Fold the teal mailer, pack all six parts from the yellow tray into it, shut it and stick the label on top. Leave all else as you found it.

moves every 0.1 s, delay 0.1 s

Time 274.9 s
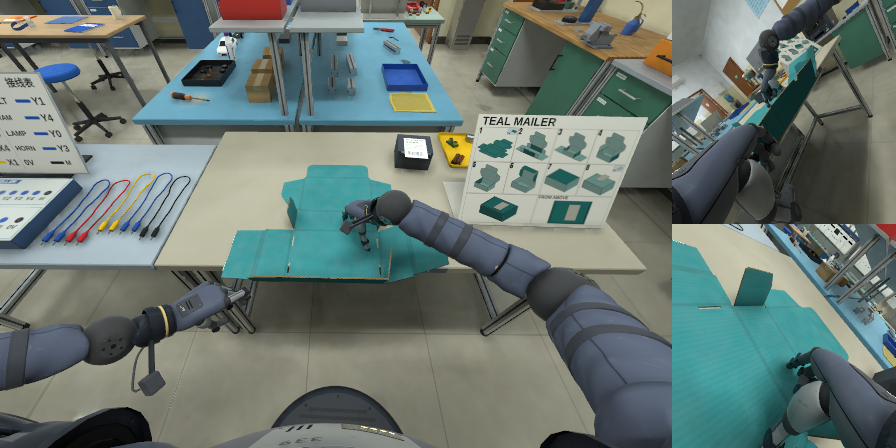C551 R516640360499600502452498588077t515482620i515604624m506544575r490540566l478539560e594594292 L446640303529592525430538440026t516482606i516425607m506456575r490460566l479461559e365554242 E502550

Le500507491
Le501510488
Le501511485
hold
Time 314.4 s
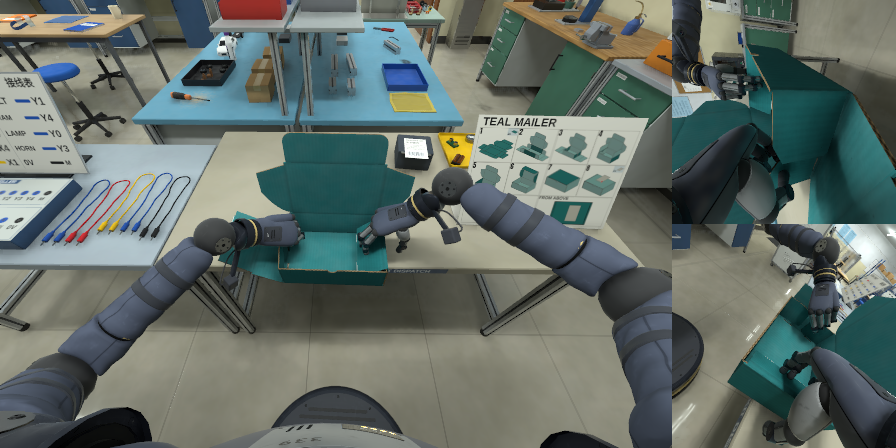C551 R532627337500600500400500502067t515506624i524588625m507588626r490540566l478539560e613583285 L472630353504568573400499507000t517463606i519450608m506455563r490457556l478458551e397609262 E502550

hold
Rt500503500i497500500m497501499
Rt502519501
Rt501523502i498499500m498499500
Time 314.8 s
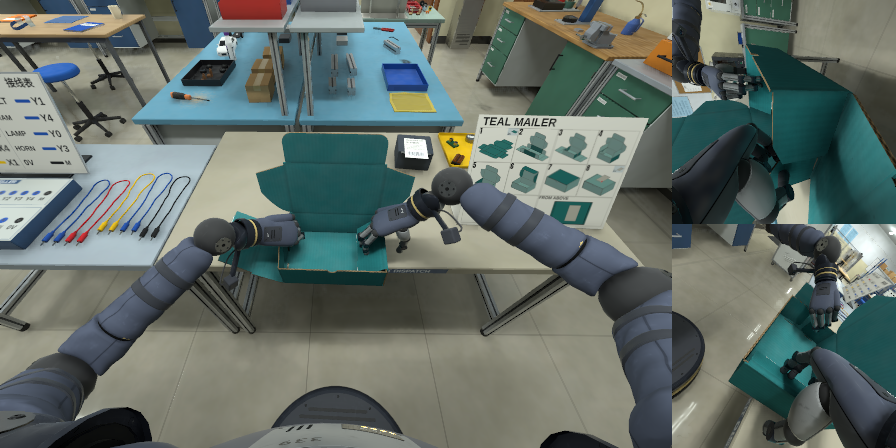C551 R532627337500600500400500502063t516511625i522589625m505589625r490540566l478539560e613583285 L472630353504568573400499507000t517463606i519450608m506455563r490457556l478458551e397609262 E502550

R500501501t502522501i499485500m499488501
Rt502518499i500487501m499491502
Ri501491501m499494502
Rt501509498i501498500m500499501
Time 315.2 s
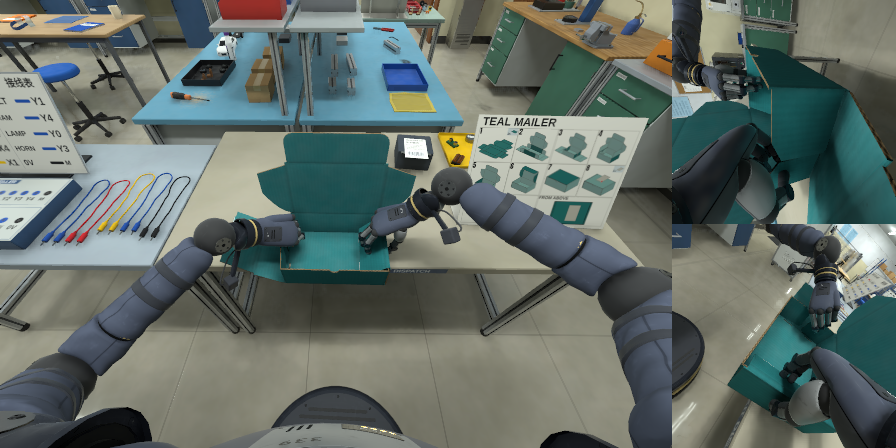C551 R532628337500600500400500502034t518534626i522581626m503582627r490540566l478539560e612583285 L473630353504568573400499507000t517463606i519450608m506455563r490457556l478458551e397609262 E502550

Rt501516495i500498500
Rt501519494m500498500
Rt500520493
Rt500520492
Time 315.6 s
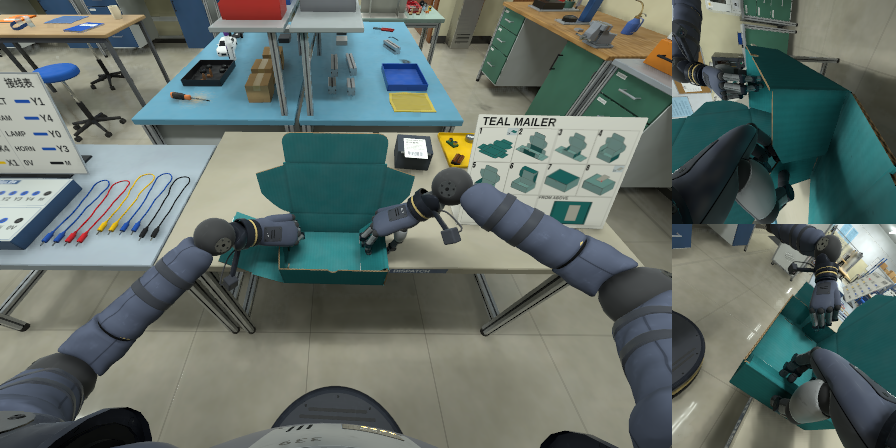C551 R532628337500600500400500502028t518540624i522583626m503584628r490540566l478539560e612583285 L472630353504568573400499507000t517463606i519450608m506455563r490457556l478458551e397609262 E502550

Rt499517493m500496500
hold
hold
hold
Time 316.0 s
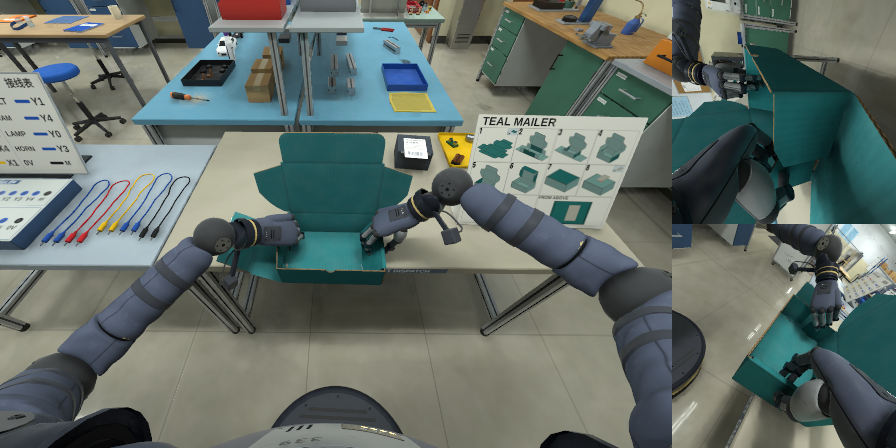C551 R533628337500600500400500502024t518544623i522583626m503584628r490540566l478539560e612583285 L472630353504568573400498506000t517463606i519450608m506455563r490457556l478458551e397609262 E502550

R498498501t498493501i502506499m503495497
Rt499507496i501498499m503488495r500500498l501500499
Rt501523488i500489499m502481494r500500497l501500497
Rt505537478i499481498m500479494r500500497
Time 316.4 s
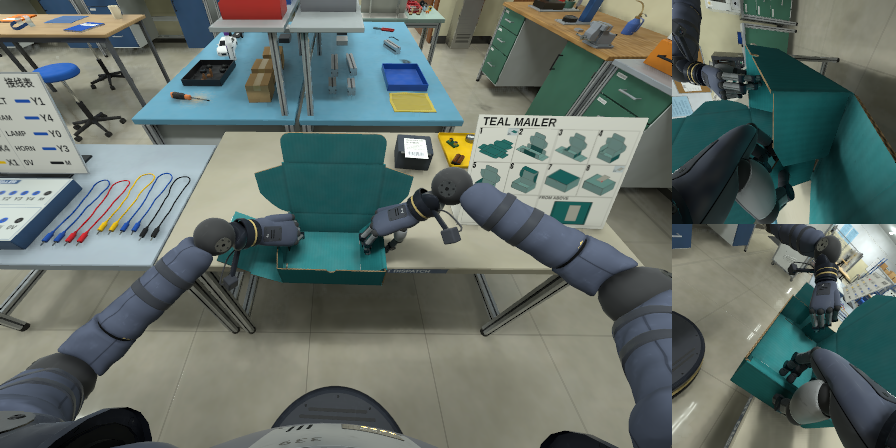C551 R532628337500600500400500501021t517543622i523580626m506578625r490540564l479539558e613582285 L472630353504568573400499506000t517463606i519450608m506455563r490457556l478458551e397609262 E502550

Rr500500497l501500497
Rt504531481i500487497m499482495r500500497
Rr500500497l501500498
Rt504531481r500500497l500500498
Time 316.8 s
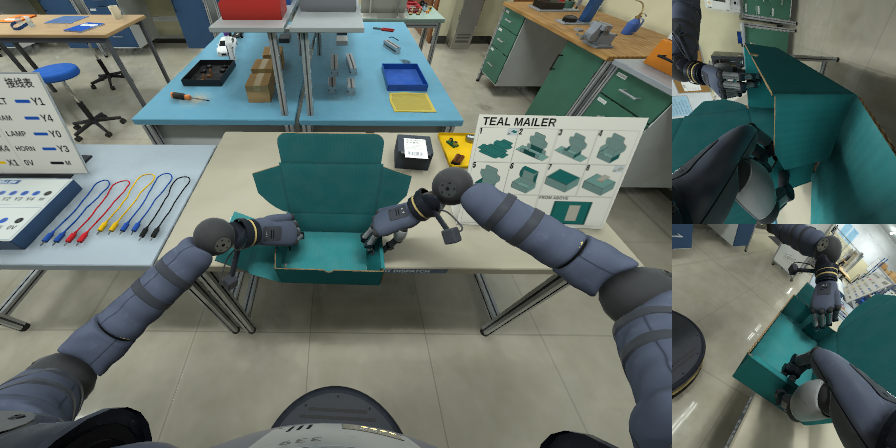C551 R533628337500600500400500501013t517548621i523575625m506575625r490540560l479539555e613582285 L472630353503568573400498506000t517464606i519450608m506455563r490457556l478458551e397609262 E502550

Rl500500498
Rr500501497l500500498
hold
hold
R499499501500500506500t505532480r499501499l500501499
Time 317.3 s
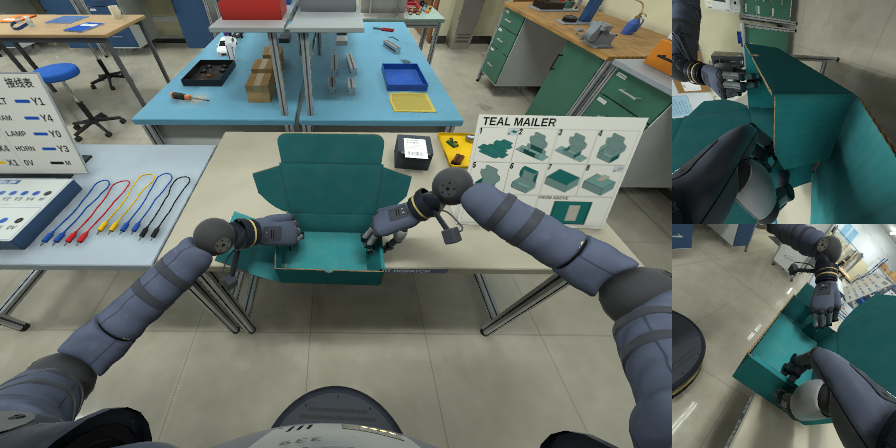C551 R533628337500600500400500501013t518548622i523576625m506575625r490541557l479539553e613583285 L472630353503568573400498506000t517464606i519450608m506455563r490457556l478458551e397609262 E502550

R500500502500500512500
R501500501500501515500
R501499501500501515500t504530480r500501499l500501499
R501499501501501515500
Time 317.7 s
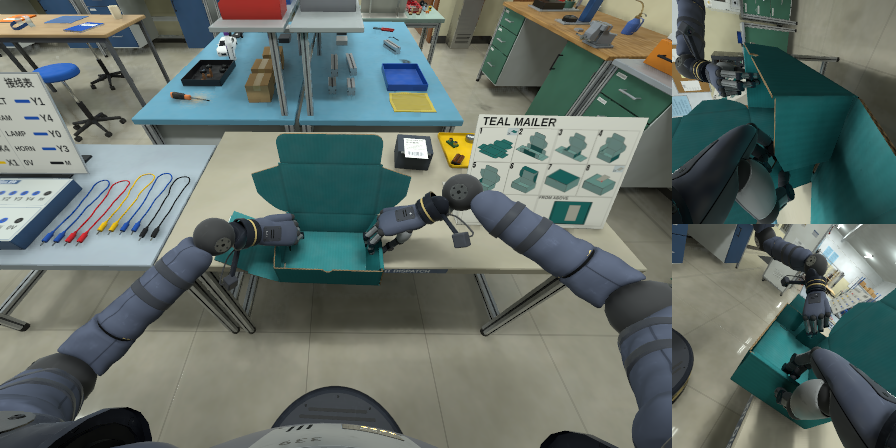C551 R533628337478598500402478501011t518550621i524576625m506576626r490542556l478541551e615586280 L472630353503568573400498506000t517464606i519450608m506455563r490457556l478458551e397609262 E502550

R501500502501501515500
R501500502501501515500t504527482i499486497m499480493r500501499l500501500
R501500502500501515500 Lt502478484
R500499502500501510500
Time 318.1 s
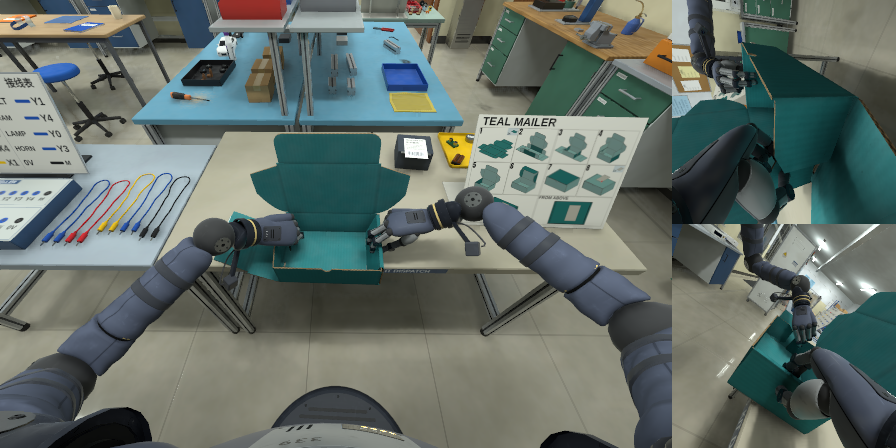C551 R533628337461592500408461501010t519552620i524577625m505576626r490543556l478542551e616591274 L472630353503568573400498506000t517464606i519450608m506455563r490457556l478458551e397609262 E502550

Rt503524485i498485497
hold
R498499501500500500500
R497499501500500495500
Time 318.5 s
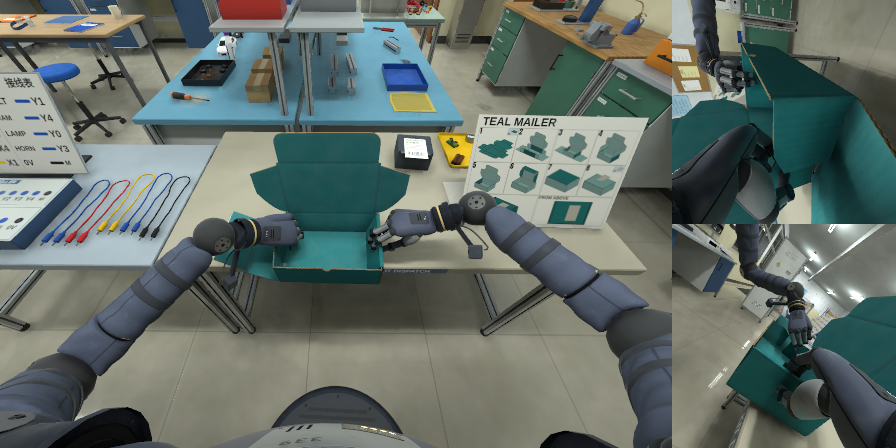C551 R533628337459591500409459501010t518552620i523577625m505576626r490543556l478542551e615592274 L472630353503568573400499506000t517464606i519450608m506455563r490457556l478458551e397609262 E502550

R496498501500501489500
R496497501500501486500e502484513
R496498501500501486500
R496498501500501486500t504526483m500481493
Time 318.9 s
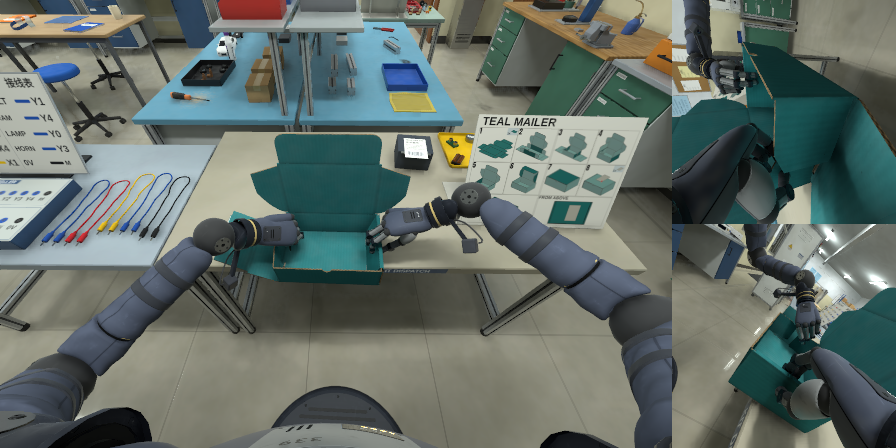C551 R533628337477597500403477501010t518550621i523576625m505575626r490543556l478542551e616587279 L472630353503568573400498506000t517464606i519450608m506455563r490457556l478458551e397609262 E502550

R496498501500501486500
R496498501500500485500t505528481m500483494
R496499502500500486500
R498499502500501491500
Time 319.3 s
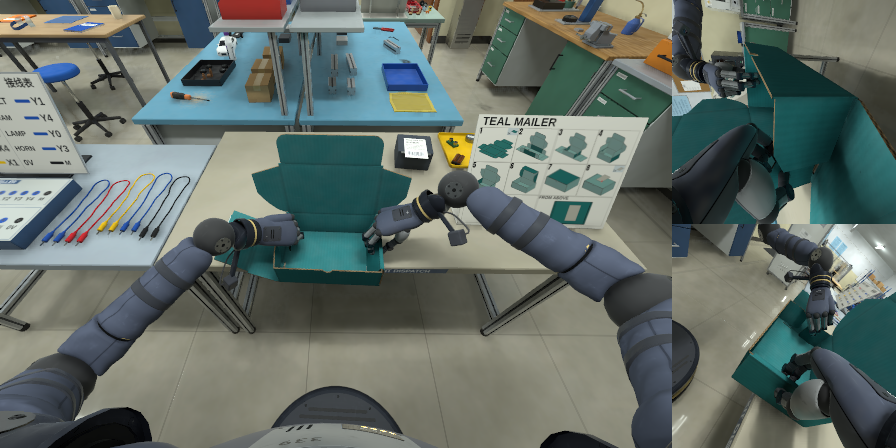C551 R532627337499600500400499501011t519548622i523574624m505573625r490543556l478542551e613583285 L472630353503568573400498506000t517463606i519450608m506455563r490457556l478458551e397609262 E502550

R499499501t504531480i500489498m500485496
hold
hold
R500500500500500507500
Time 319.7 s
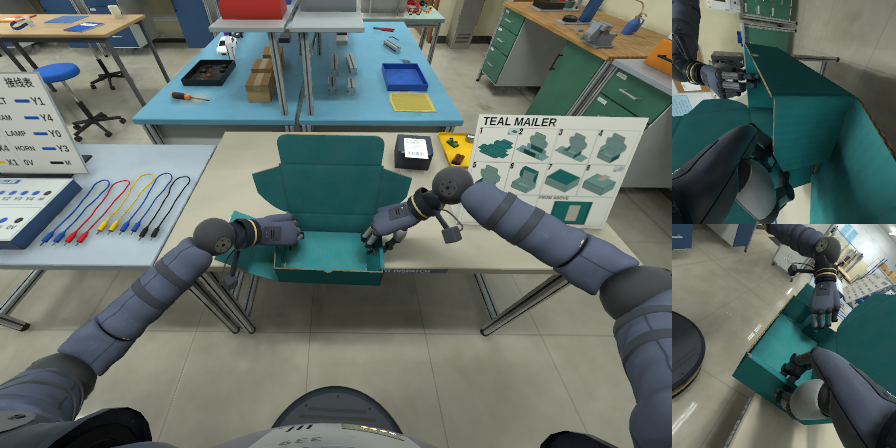C551 R532627337500600500400500501011t519548622i524574624m506574625r490543556l478542551e613582285 L472630353503568573400498506000t517464606i519450608m506455563r490457556l478458551e397609262 E502550

R501500500501500514500
R503500501501501517500
R503500501501501518500
R502500501501501518500
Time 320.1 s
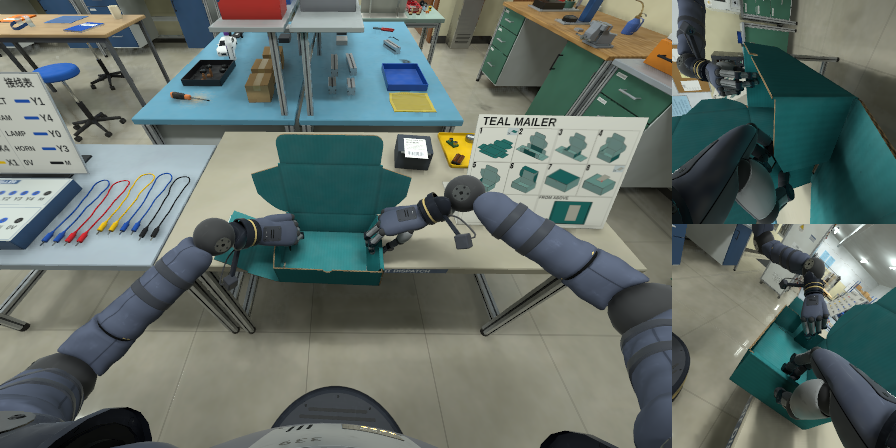C551 R533627337474596501404474501010t519550621i524576625m506575626r490543556l478542551e616587278 L472630353503568573400498506000t517464606i519450608m506455563r490457556l478458551e397609262 E502550

R501500502501501518500m499483494
R501500502501500518500t504527482i498487497m499482494
R501500501501500517500
R500500501500501511500t504525484i499485497
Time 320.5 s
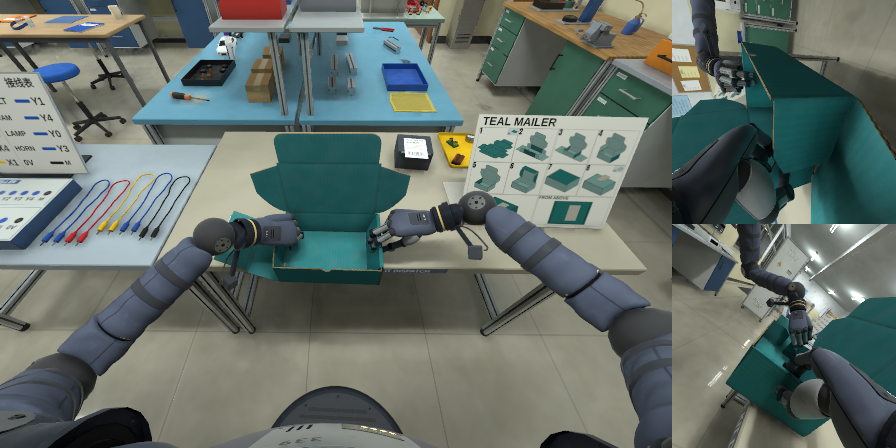C551 R533628337454589502411454500009t519552620i524577625m505576627r490543556l478542551e616593272 L472630353503568573400499506000t517464606i519450608m506455563r490457556l478458551e397609262 E502550

hold
Rt503523485m500480492
hold
hold
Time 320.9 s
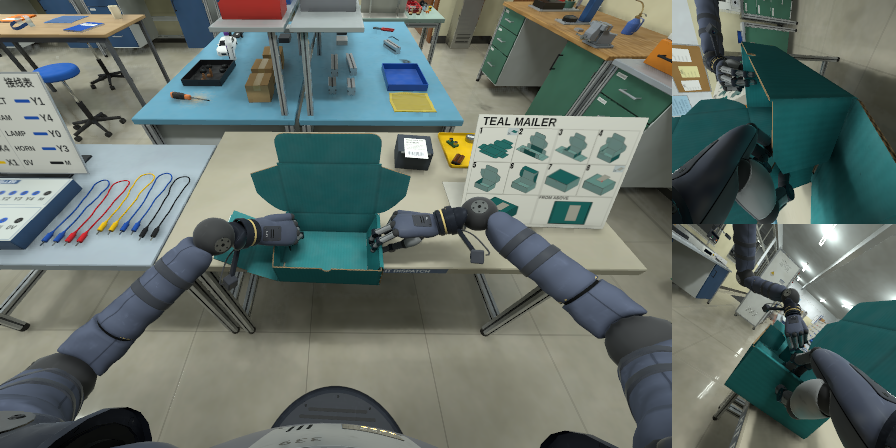C551 R533628337451587501413451501009t519552620i524577625m506576627r490543556l478542551e615594271 L472630353503568573400499506000t517464606i519450608m506455563r490457556l478458551e397609262 E502550

hold
hold
hold
Rt501512494i499492499m499490497
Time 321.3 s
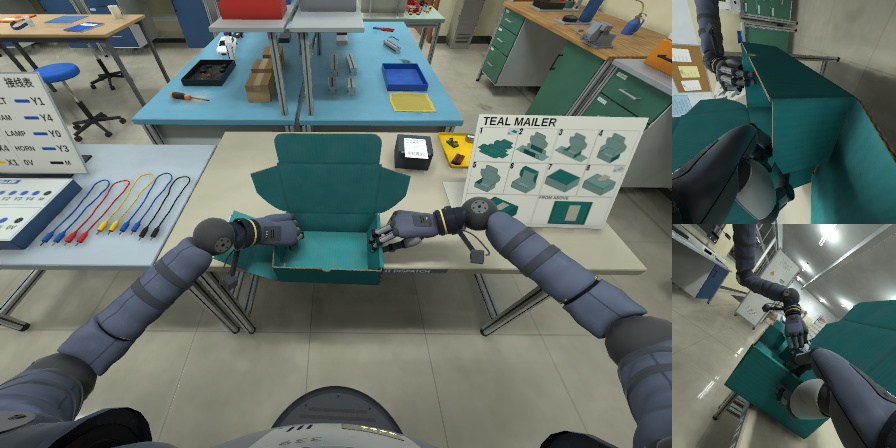C551 R533628337451587501413451501009t519552620i524577625m506576627r490543556l478542551e615594271 L472630353503568573400499506000t517464606i519450608m506455563r490457556l478458551e397609262 E502550

Rt500501500i500501500m500500501
Rt500498500i500502500m500502500
Rt500498500i500503500m500503500
Rt499499499i500504500m500504499
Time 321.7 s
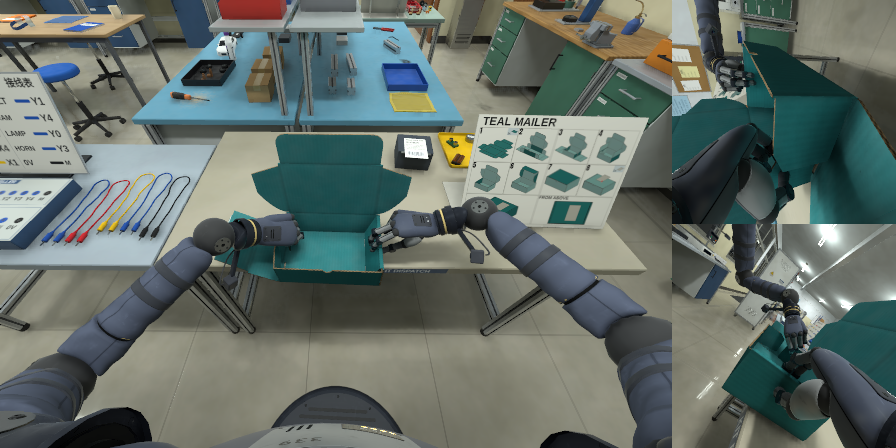C551 R533628337451587502413451501020t520546622i524580625m505580628r490543556l478542551e615594271 L472630353503568573400499506000t517463606i519450608m506455563r490457556l478458551e397609262 E502550

Rt498489501i500507500m500505499r500499502l500499501
Rt496475501i499508500m501505498r500497503l500500503
Rt495470501m501503498r500498506l500499503
Rt497480501i499500500r500499504l501498506
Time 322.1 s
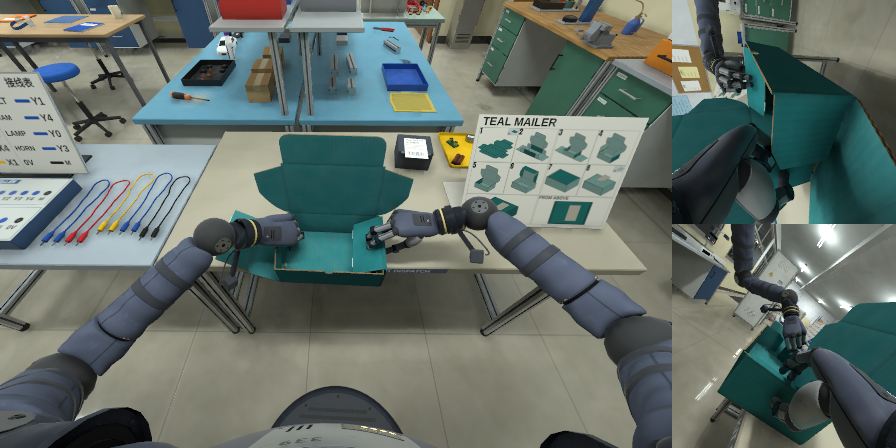C551 R533627338450587502413450501050t516523624i524589625m506586625r490540559l478541554e615594271 L472630353504568573400498506000t517463606i519450608m506455563r490457556l478458551e397609262 E502550

Rt499494501i500495500m501499499
Ri500493500r500500502l500500503
Ri500494500m500498500r500500502l500500502
Ri500494500m500498500r500500502
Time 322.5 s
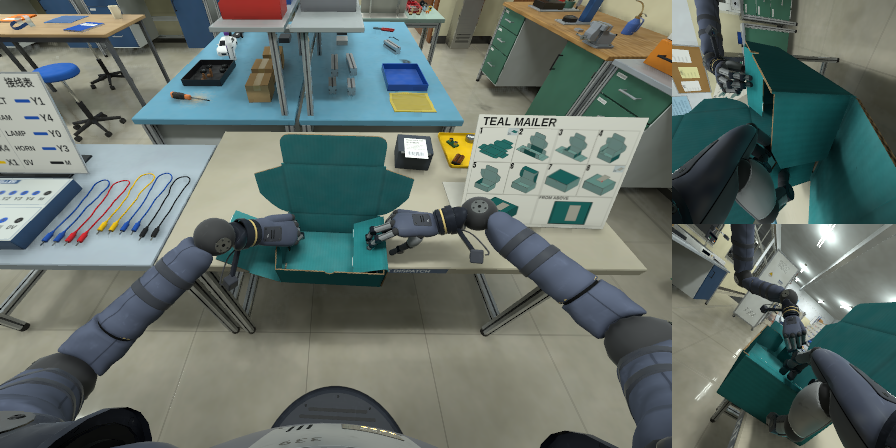C551 R533627338450587502413450501053t515517624i524585625m507585625r490540563l478540559e615594271 L472630353504568573400499506000t517463606i519450608m506455563r490457556l478458551e397609262 E502550

Ri500494500r500500502
Rm500499501r500500502l501500501
Ri500495500r500500502
Ri500495500
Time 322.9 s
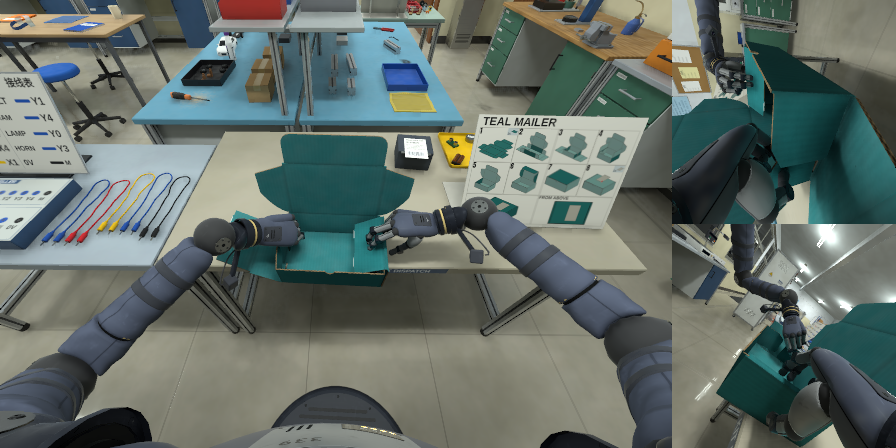C551 R532627338450587502413450501052t515517624i524583626m507584625r490540565l479539560e615594272 L472630353504568573400499507000t517463606i519450608m506455563r490457556l478458551e397609262 E502550

hold
Ri500495500
Ri500495499
Rm499498500
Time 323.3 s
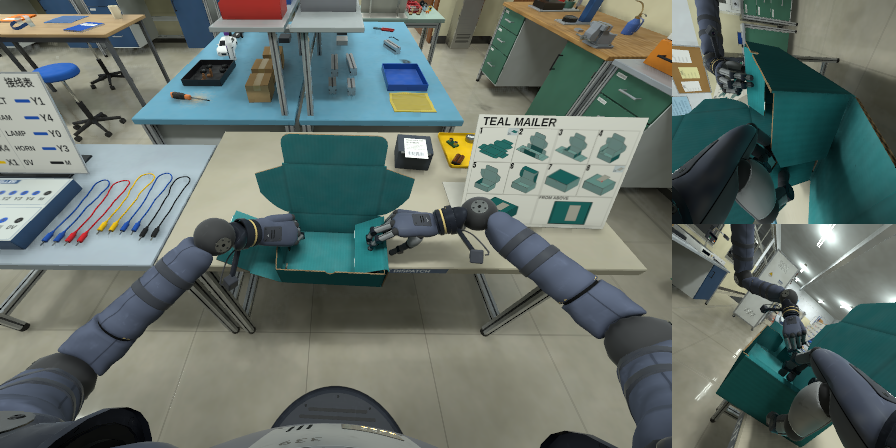C551 R533627338450587502413450501051t515517624i524582625m507584626r490540566l479539560e615594272 L472630353504568573400499507000t517463606i519450608m506455563r490457556l478458551e397609262 E502550

Ri499495499m499496500
Rm500494500
Ri499496500
Rm500495499
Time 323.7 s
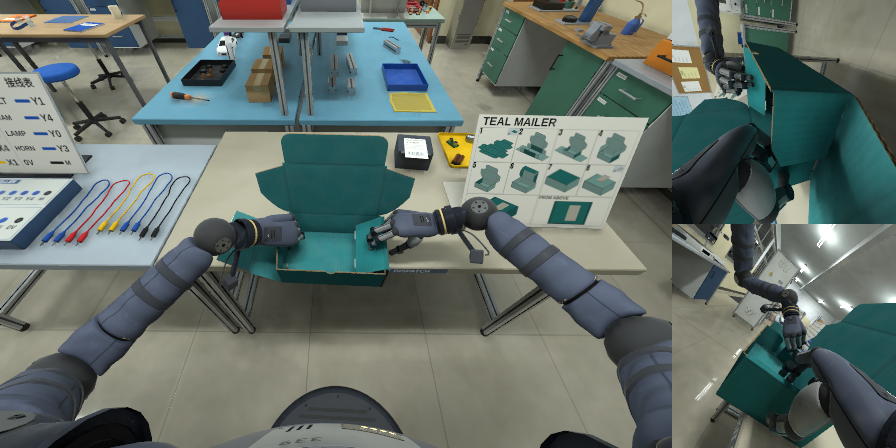C551 R533627338450587502413450501048t515517625i523580625m506580626r490540566l479539560e615594272 L472630353504568573400499507000t517463606i519450608m506455563r490457556l478458551e397609262 E502550

hold
Ri500498500m500495499
hold
Ri500499501
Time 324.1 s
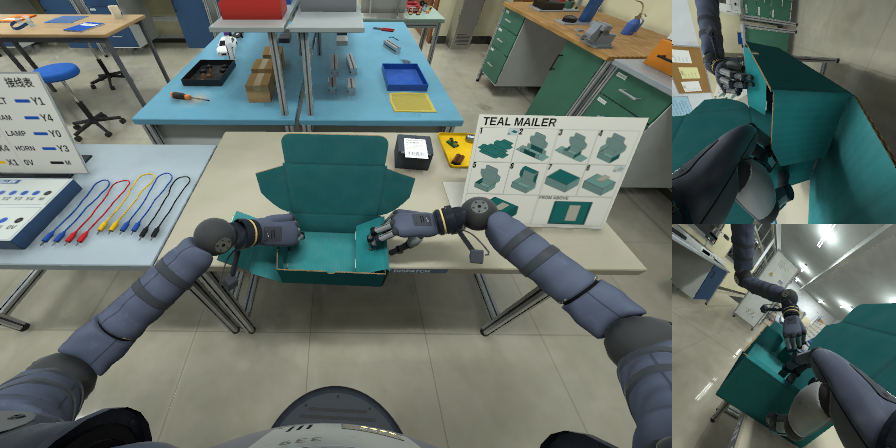C551 R533627338450587502413450501047t515517625i523579625m506579625r490540566l479539560e615594272 L472630353504568573400499507000t517463606i519450608m506455563r490457556l478458551e397609262 E502550

Ri500500501
R500500500500500496500m500496500e503493504
R497500500500500488500e505485509
R495499499499501483500i500500499m500495500
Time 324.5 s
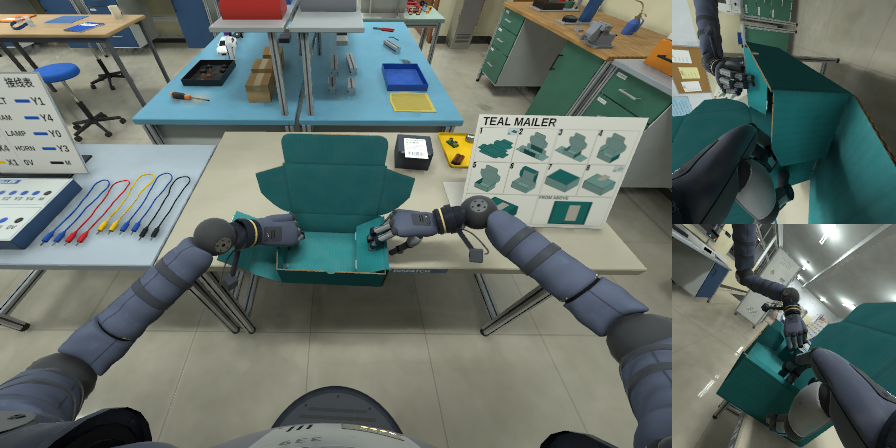C551 R532627338457590502410457501047t515517625i523580626m506578626r490540566l479539560e616591274 L472630353504568573400499507000t517463606i519450608m506455563r490457556l478458551e397609262 E502550

R494499499499501481500i500501499m500496499
R493500499499501480500i500500499
R493500499499501480500i500498500
R494500499499501481500i500496500m500499500
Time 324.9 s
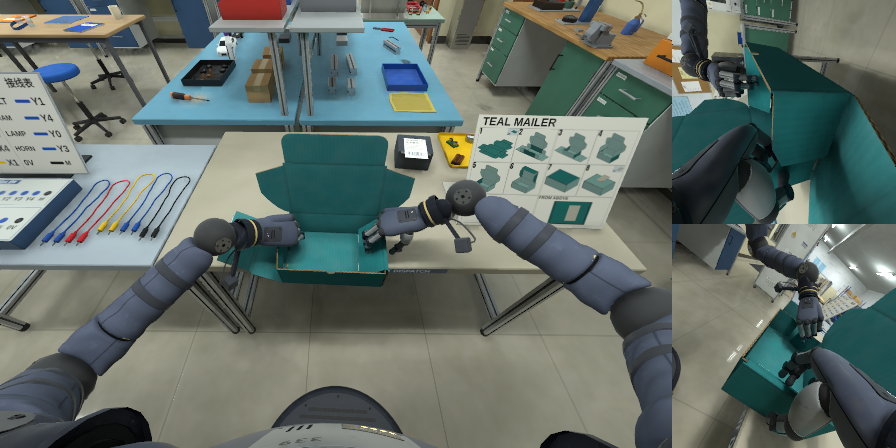C551 R531627337485599501401485503045t515517625i523579625m506575625r490540566l479539560e615585281 L472630353504568573400499507000t517463606i519450608m506455563r490457556l478458551e397609262 E502550

R494500499499501481500m500501500
R494501500499500481500
R495501500499500481500
R495501501499500480500m500501501
